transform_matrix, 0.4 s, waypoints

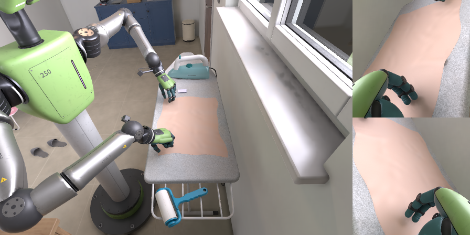R 479 26 906, 0 1 -100, 48 88 1, 35, tips 15 22 125, 23 72 125, 6 72 126, -10 40 66, -21 39 60. L 351 350 898, 2 -1 -100, -91 42 -2, 35, tips 15 -22 124, 24 -72 125, 7 -72 125, -10 -40 66, -21 -39 60. Camera 770 -387 1547, -33 64 -69, 92 38 -8
right matrix: -0.878 0.479 0.002 0.479 0.479 0.878 0.013 0.026 0.004 0.013 -1.000 0.906; gripper: 0.035; thumb: 0.015 0.022 0.125; index: 0.023 0.072 0.125; middle: 0.006 0.072 0.126; ring: -0.010 0.040 0.066; little: -0.021 0.039 0.060
left matrix: -0.418 -0.908 0.018 0.351 -0.908 0.418 -0.014 0.350 0.005 -0.022 -1.000 0.898; gripper: 0.035; thumb: 0.015 -0.022 0.124; index: 0.024 -0.072 0.125; middle: 0.007 -0.072 0.125; ring: -0.010 -0.040 0.066; little: -0.021 -0.039 0.060

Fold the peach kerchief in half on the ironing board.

right matrix: -0.878 0.479 0.002 0.479 0.479 0.878 0.013 0.026 0.004 0.013 -1.000 0.905; index: 0.024 0.072 0.126; middle: 0.006 0.073 0.126
left matrix: -0.418 -0.908 0.018 0.351 -0.908 0.418 -0.014 0.350 0.006 -0.022 -1.000 0.894
